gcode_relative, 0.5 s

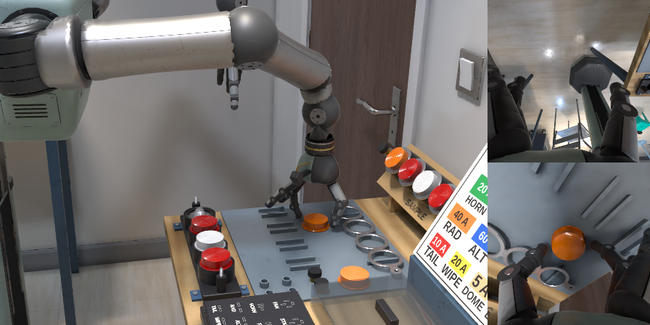R 595 -44 25, 0 0 -100, -78 63 0, 65, tips 0 -42 145, 23 103 129, 0 41 146, -23 98 133. L 447 319 194, 0 0 -100, 0 -100 0, 126, tips 0 76 145, 23 -100 131, 0 -74 147, -23 -100 131. Base. Camera 305 -1280 646, 10 92 -37, 99 -11 1

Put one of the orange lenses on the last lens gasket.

T1 G91 G1 X0.0 Y0.2 Z-2.1 A0.0 B0.0 C0.0 S56.7
T1 M100 (thumb) 0.0 4.6 0.0
T1 M100 (middle) 0.0 -5.4 0.0
